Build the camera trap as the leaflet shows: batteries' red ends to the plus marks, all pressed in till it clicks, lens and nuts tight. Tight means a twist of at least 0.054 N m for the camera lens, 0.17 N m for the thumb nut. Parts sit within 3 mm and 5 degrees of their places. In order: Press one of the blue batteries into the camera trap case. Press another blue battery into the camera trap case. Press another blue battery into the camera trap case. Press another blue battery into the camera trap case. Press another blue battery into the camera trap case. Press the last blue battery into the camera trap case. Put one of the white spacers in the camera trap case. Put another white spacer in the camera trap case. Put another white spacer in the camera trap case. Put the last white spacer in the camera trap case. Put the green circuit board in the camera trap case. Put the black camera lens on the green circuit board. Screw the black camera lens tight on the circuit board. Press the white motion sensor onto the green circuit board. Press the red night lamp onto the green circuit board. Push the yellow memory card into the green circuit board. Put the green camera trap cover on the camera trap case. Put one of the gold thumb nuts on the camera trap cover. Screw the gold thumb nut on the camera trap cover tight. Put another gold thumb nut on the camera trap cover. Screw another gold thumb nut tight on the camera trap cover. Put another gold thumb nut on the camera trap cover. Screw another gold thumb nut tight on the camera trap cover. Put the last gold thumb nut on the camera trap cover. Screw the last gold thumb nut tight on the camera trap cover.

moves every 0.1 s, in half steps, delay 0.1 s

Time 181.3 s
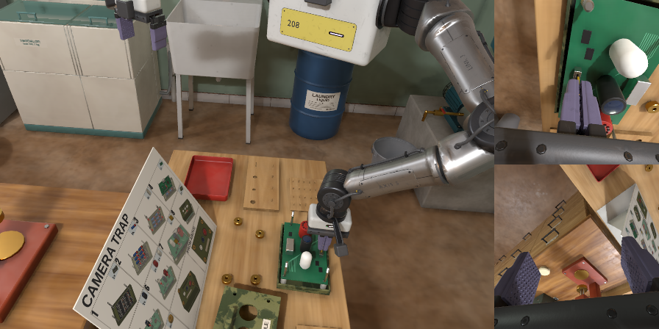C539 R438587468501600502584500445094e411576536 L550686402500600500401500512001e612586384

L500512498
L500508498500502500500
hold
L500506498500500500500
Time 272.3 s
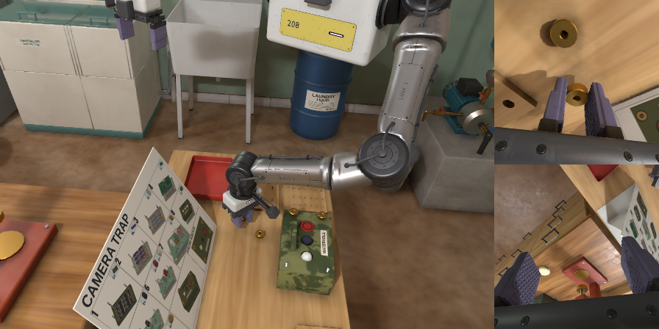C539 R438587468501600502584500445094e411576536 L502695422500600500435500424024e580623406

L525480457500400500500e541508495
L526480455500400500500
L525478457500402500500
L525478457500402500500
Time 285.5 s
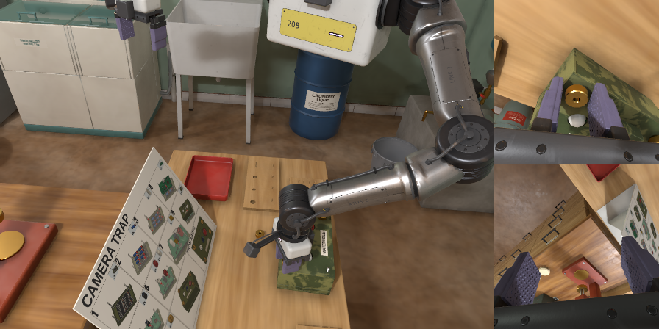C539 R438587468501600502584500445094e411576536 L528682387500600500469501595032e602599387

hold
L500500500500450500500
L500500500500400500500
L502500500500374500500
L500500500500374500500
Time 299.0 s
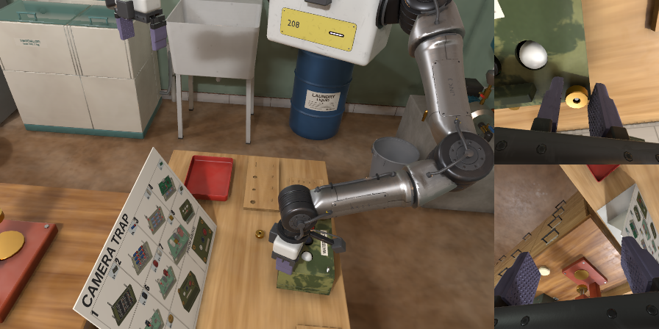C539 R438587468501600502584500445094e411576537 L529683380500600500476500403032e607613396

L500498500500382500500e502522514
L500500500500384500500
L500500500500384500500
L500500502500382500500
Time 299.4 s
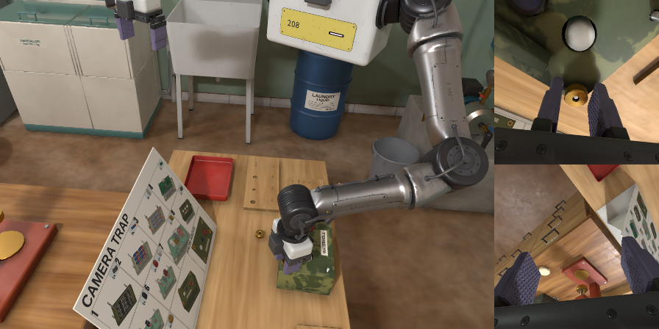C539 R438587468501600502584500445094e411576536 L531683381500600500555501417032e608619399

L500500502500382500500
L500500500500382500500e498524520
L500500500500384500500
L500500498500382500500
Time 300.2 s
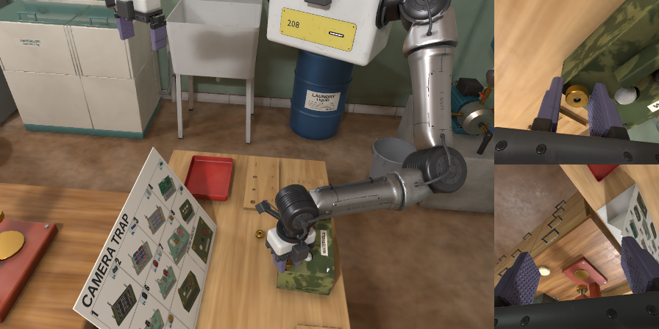C539 R438587468501600502584500445094e411576536 L532683386500600500578500563032e606630410

L502500498500428500500
L500500502500472500500
hold
L500500500500508500500
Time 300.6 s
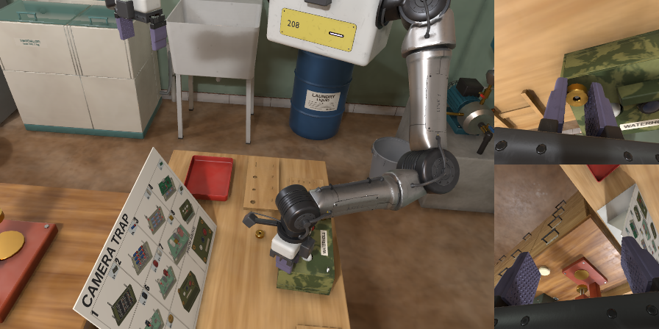C539 R438587468501600502584500445094e411576536 L531683386500600500554500584024e606633413

L500500502500548500500
L500500502500594500500
L500500500500620500500
L500500500500624500500e509464463
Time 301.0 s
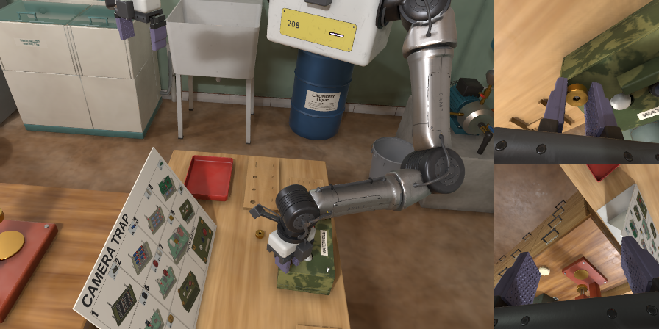C539 R438587468501600502584500445094e411576536 L532683385500600500590500544023e607629409

L500500500500622500500
L502500500500622500500
L502500500500622500500
L502500500500624500500
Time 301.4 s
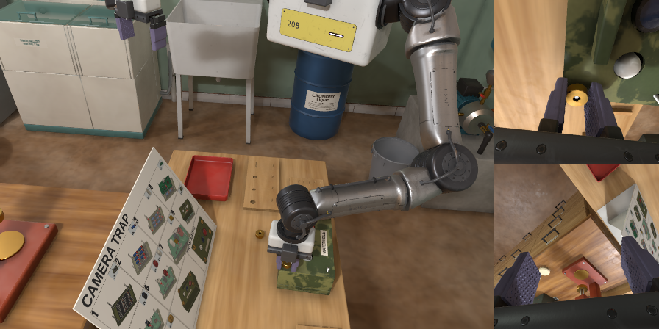C539 R438587468501600502584500445094e411576536 L532683382500600500595500470023e607624404

L502500500500624500500e499466474
L500500500500624500500
L502500500500622500500
L502502500500622500500
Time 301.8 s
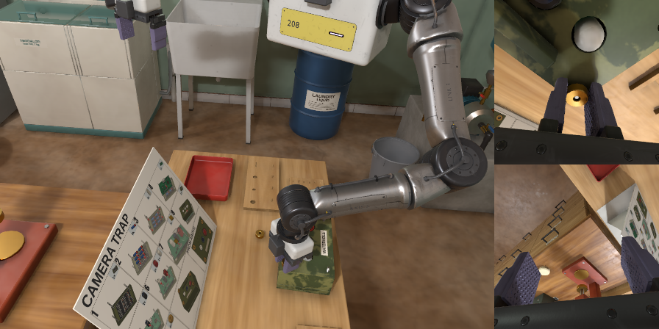C539 R438587468501600502584500445094e411576536 L530683380500600500529501404023e607616398

L502502500500624500500
L502502500500624500500
L502500498500622500500e494470479
L502500498500622500500
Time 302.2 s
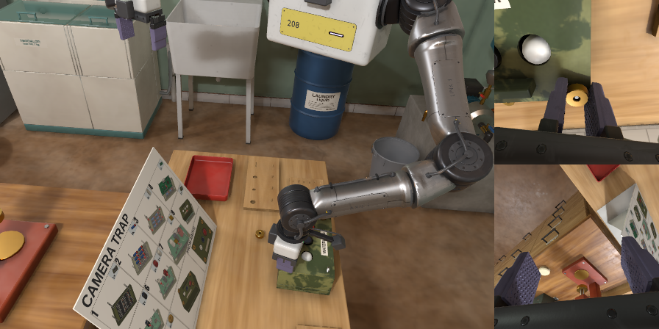C539 R438587468501600502584500445094e411576536 L527683381500600501445501416023e606611394

L502500498498624500500
L502500498498624500500
L500500498498622500500
L500502498500620500500
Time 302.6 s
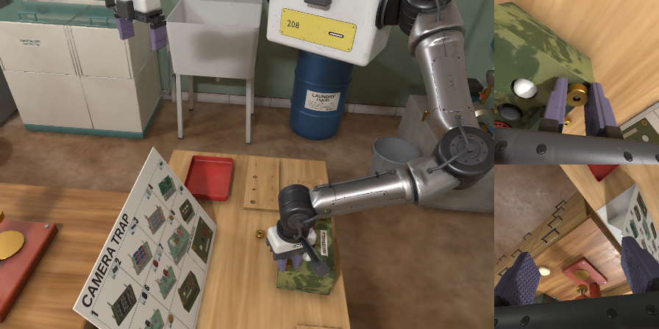C539 R438587468501600502584500445094e411576536 L526683383500600500401500488023e605606391

L500500498500606500500
L500500498500592500500e493478489
L502500500500584500500
L502498500500576500500
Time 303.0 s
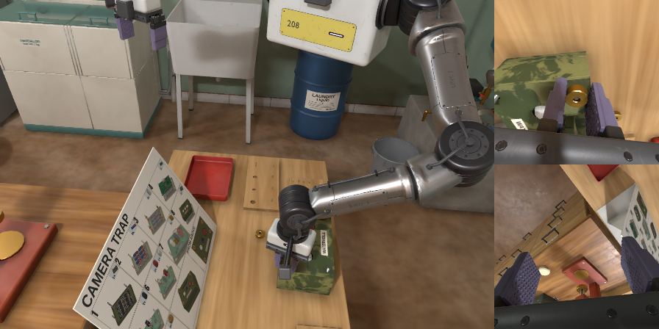C539 R438587468501600502584500445094e411576536 L526683385500600500415500553024e603602389

L502498500500550500500
hold
hold
hold
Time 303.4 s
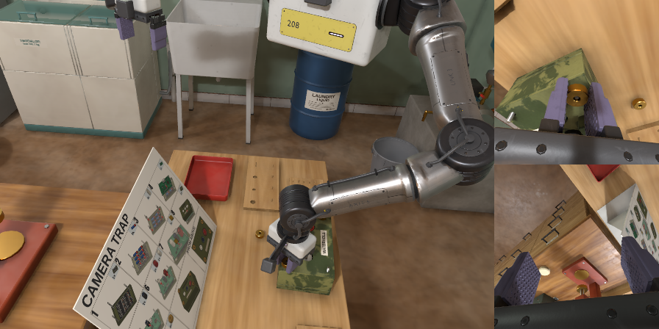C539 R438587468501600502584500445094e411576536 L527683386500600500428500569022e603601389

L500498498500502500515
L500498498500502500510
hold
hold
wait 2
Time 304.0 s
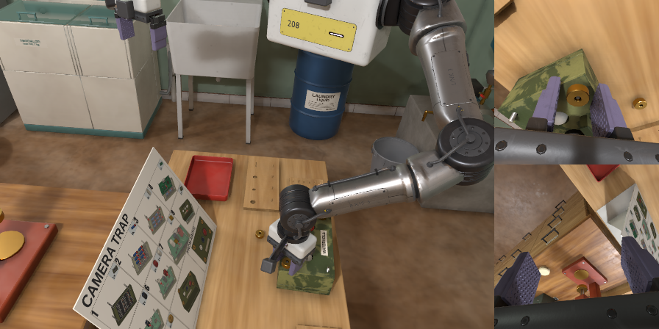C539 R438587468501600502584500445094e411576536 L527683385500600500428500570032e603601388

hold
hold
L500478502500498500500
L498460504500490500506
L492464515500460500500
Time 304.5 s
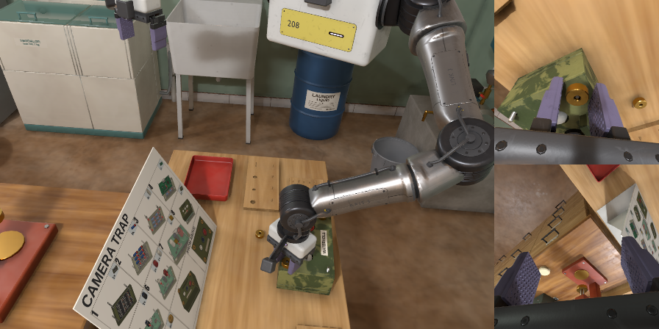C539 R438587468501600502584500445094e411576536 L527680386500600500428500569032e604599388

L488486535500428500500
L484500548500406500500
L484502550500398500500
L482500546500396500500e490528515
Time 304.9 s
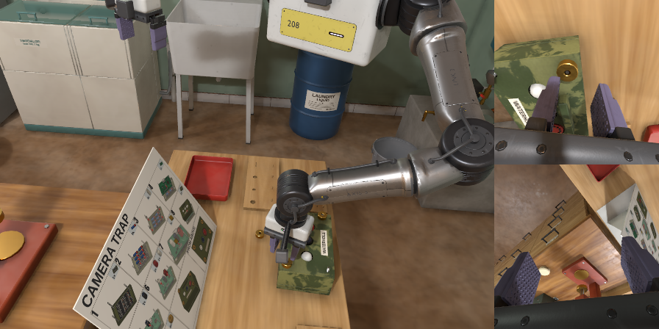C539 R438587468501600502584500445094e411576536 L524677390500600500406500533038e604602389

L480500548500396500500e486528514
L478502550500396500500
L477500554500394500500
L482500552500394500500
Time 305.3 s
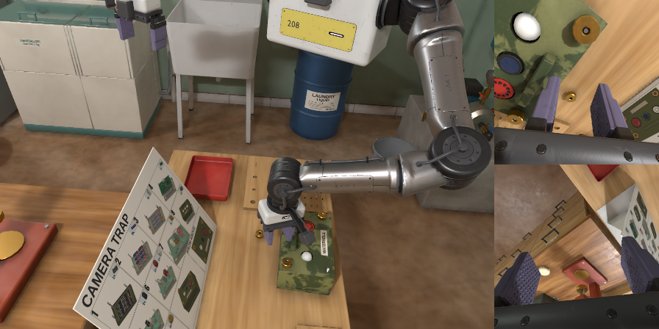C539 R438587468501600502584500445094e411576536 L520677399500600500412500452038e601611394

L482502550500396500500
L484504546500396500500
L482504548502396500500
L484508548500396500500
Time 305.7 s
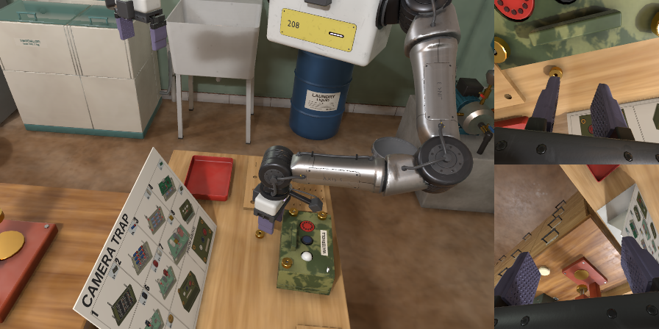C539 R438587468501600502584500445094e411576536 L518677407500600500467500406038e599620400

L484516548500402500500
L485526539500422500500
L489534525500444500500
L495538511500468500500
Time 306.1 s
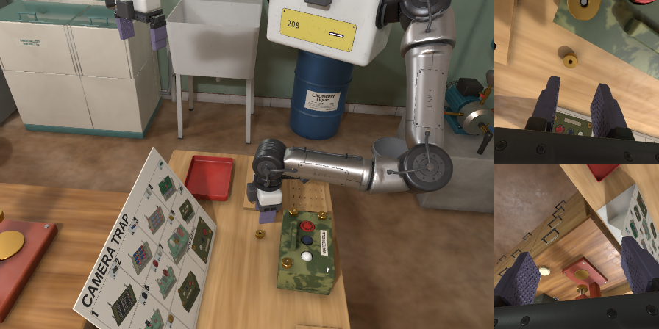C539 R438587468501600502584500445094e411576536 L517680416500600500524500403038e597627407

L499536506500484500500
L502524502
hold
hold
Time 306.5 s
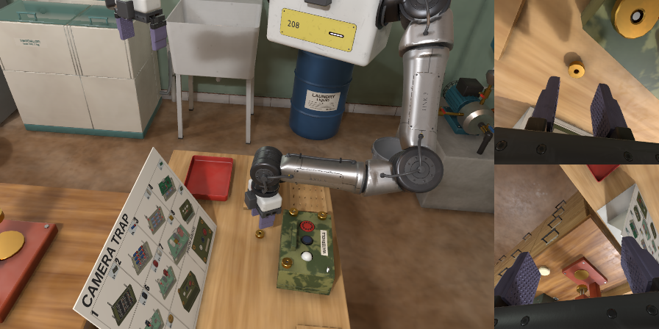C539 R438587468501600502584500445094e411576536 L517687418500600500539500408038e597631411

hold
L498528498e496500502
L498554498
L498560498
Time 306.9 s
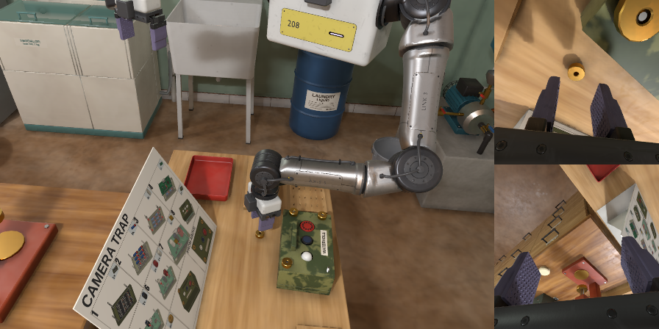C539 R438587468501600502583500445094e411576536 L517692417500600500539500408038e596632412

L498548500
L498538500
L500530500
L500518500
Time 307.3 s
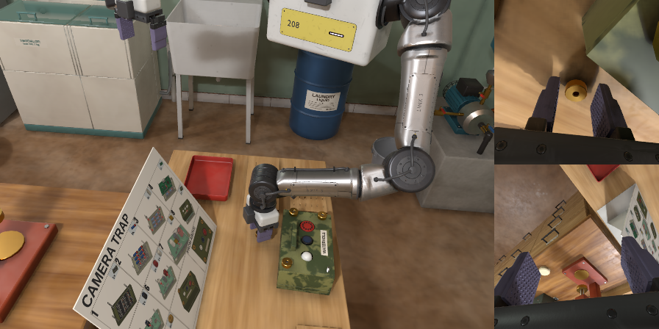C539 R438587468501600502584500445094e411576536 L517700417500600500538500408038e595634414

L502506500
hold
L500500500500500500479
L500500500
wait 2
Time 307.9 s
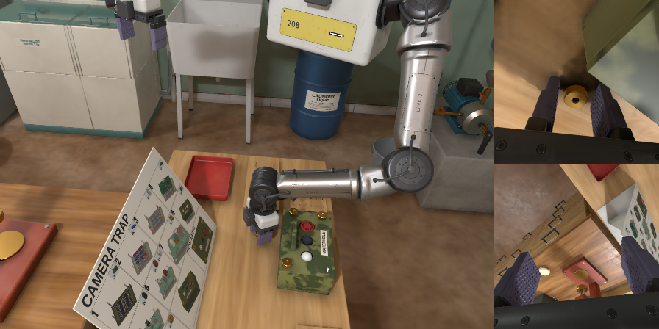C539 R438587468501600502584500445094e411576536 L517702417500600500538500408038e594634415

hold
hold
hold
hold
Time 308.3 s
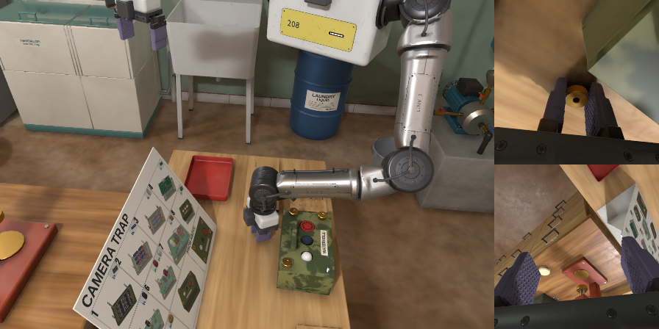C539 R438587468501600502584500445094e411576536 L517701417500600500539500408024e594634415

L500500500500500500492
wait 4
L498472500
L498442498
L501414494500496500500
L507406493500490500500
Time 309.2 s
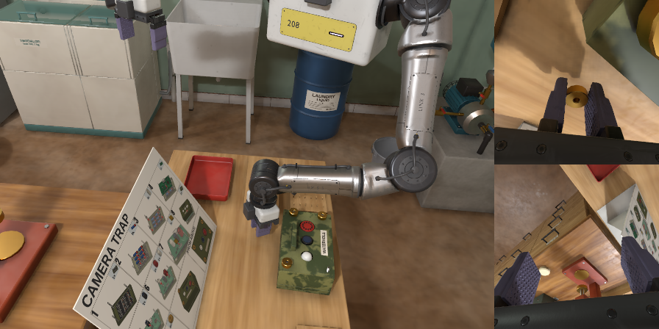C539 R438587468501600502584500445094e411576536 L517694417500600500539500408024e595633413

L514416488500476500500
L523436475500460500500
L539456456500436500500e541492491
L554470440500414500500e555496497
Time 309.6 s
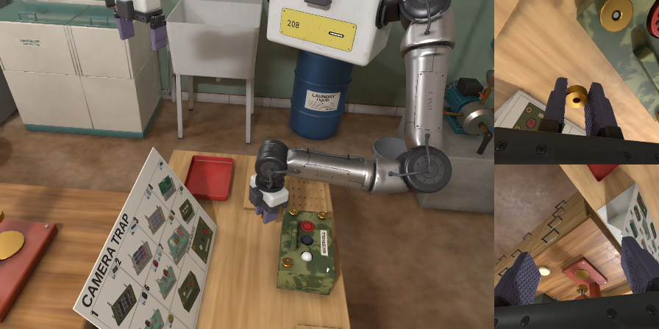C539 R438587468501600502584500445094e411576536 L522677412499600500563500422024e602629409

L564484435502402498500e562502505
L564494435502398500500
L562496435500396500500
L561494431498396500500
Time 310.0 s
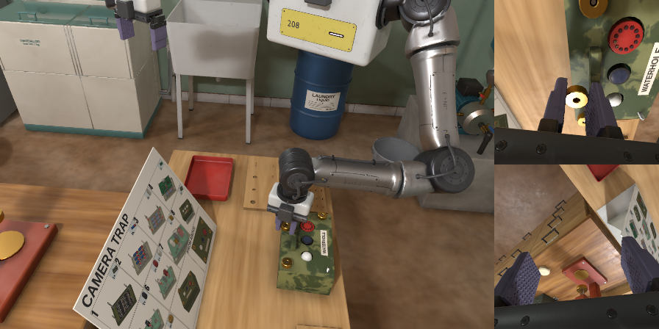C539 R438587468501600502584500445094e411576536 L536675401499600501599501483024e614630411

L563496431500396498500
L565498431500396500500
L568500434500398500500e542502517
L566500439498404500500e537500514
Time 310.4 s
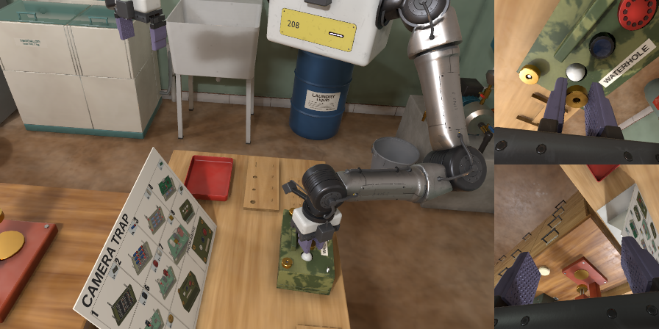C539 R438587468501600502584500445094e411576536 L549674389499600500584501553024e623632415

L545510457498430498500
L523522477500458498500
L507524493500484500500
L502520498
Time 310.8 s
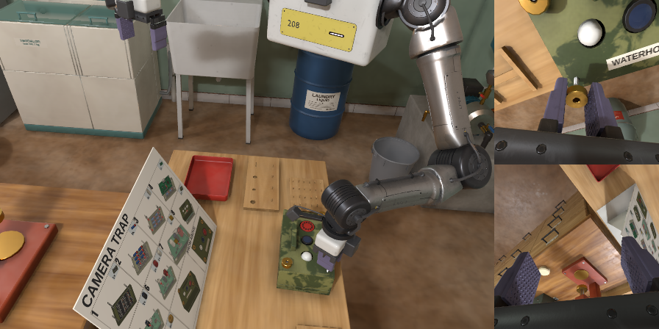C539 R438587468501600502583500445094e411576536 L554677384500600500560500580024e625633417

L502510498
L500504500500500500500
hold
hold
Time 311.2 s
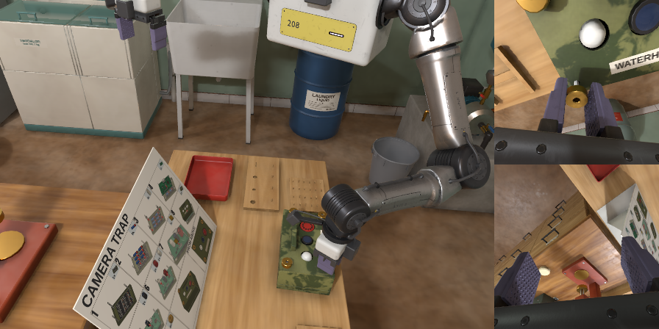C539 R438587468501600502584500445094e411576536 L554679384500600500560500580024e625633418

hold
L500504500
L500508500
L502510502
L502508502
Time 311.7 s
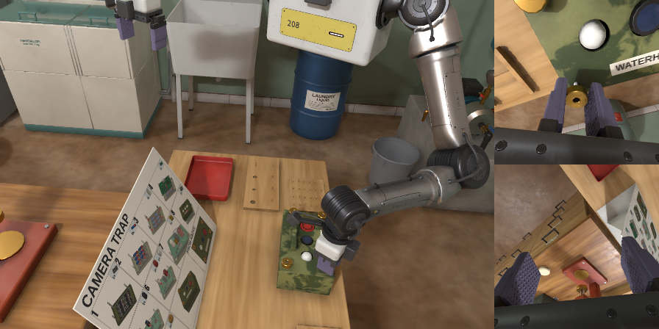C539 R438587468501600502584500445094e411576536 L555680384500600500560500580024e625633418

L502508502
hold
hold
hold
L500506502
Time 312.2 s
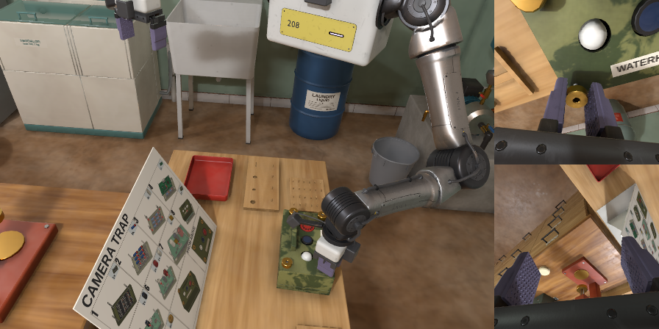C539 R438587468501600502584500445094e411576536 L555681384500600500561500580024e626633418

L500512502500508500500
L500510502500548500500
L500506502500592500500
L502504502500618500500
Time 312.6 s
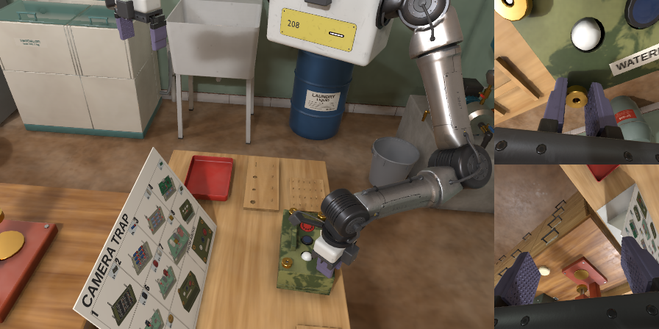C539 R438587468501600502584500445094e411576536 L555682383500600499576501565024e626633417

L502504502500624500500
L502504502500624500500
L502504502500624500500e508462465
L502504502500624498500
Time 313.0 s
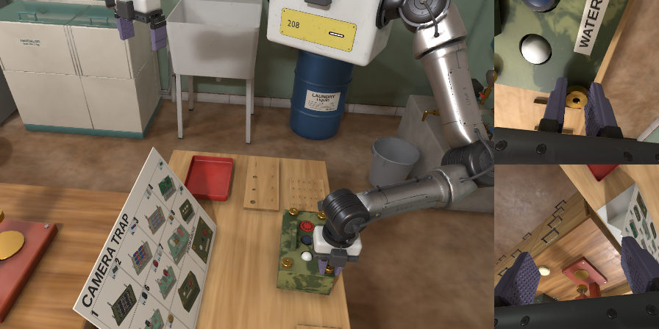C539 R438587468501600502584500445094e411576536 L556682380499600500596501473024e629624409

L500502502500624498500
L500502500500624500500
L500502500500624500500
L500502500500624500500
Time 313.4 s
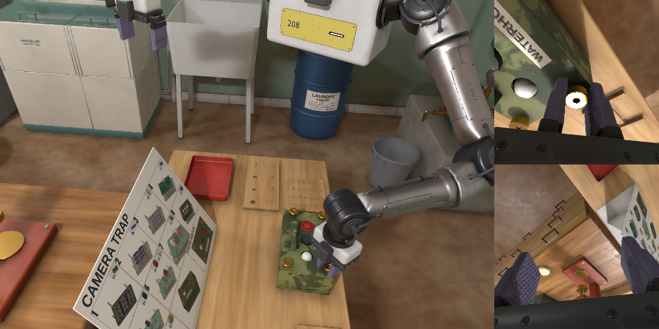C539 R438587468501600502584500445094e411576536 L555682378500600500541500409024e630618404

L500500500500624500500
L500500500500624500500
L500500500500622500500
L500500500500624500500
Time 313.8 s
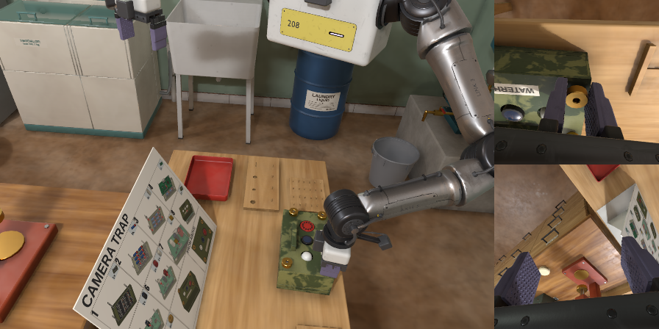C539 R438587468501600502584500445094e411576536 L552682377500600501467501406024e630614401

L500500502500624500500
L500500502498624500500
L500500502500622500500
L500500502500624500500e492472481
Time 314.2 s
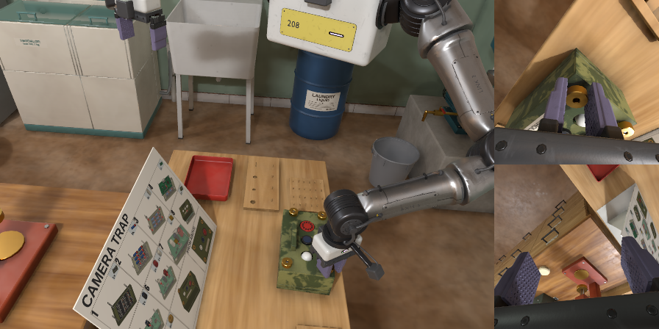C539 R438587468501600502584500445094e411576536 L550682379500600500403500475024e628608397

L498500502500624500500
L500500502500624500500
L500500504500622500500
L502500504500624500500
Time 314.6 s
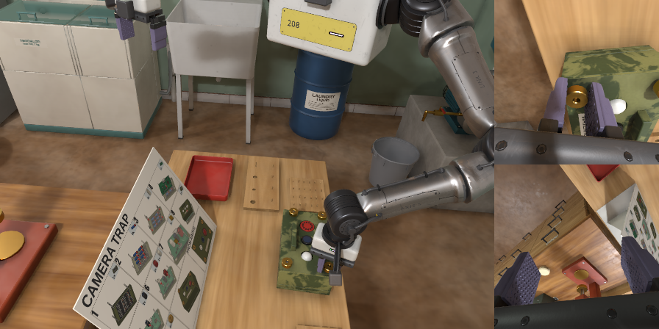C539 R438587468501600502584500445094e411576536 L550682382500600500413500549024e627604394

L502500502500616500514
L502500502500576500508
hold
hold
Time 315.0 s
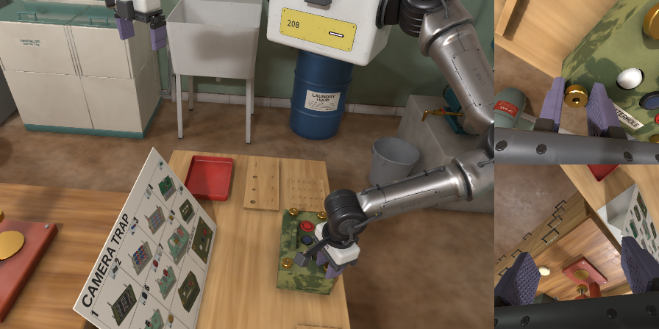C539 R438587468501600502584500445094e411576536 L552682384500600500461500592033e626601392

hold
hold
hold
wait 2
L500500500500450500500
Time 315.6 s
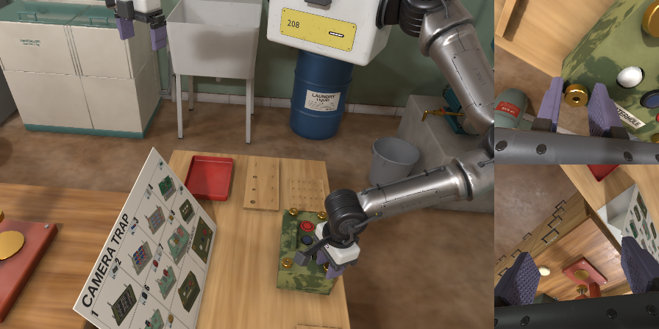C539 R438587468501600502584500445094e411576536 L552682384500600500461500592032e626601392

L500500500500400500500
L500502500500376500500
L500500500500374500500
L500500500500374500500
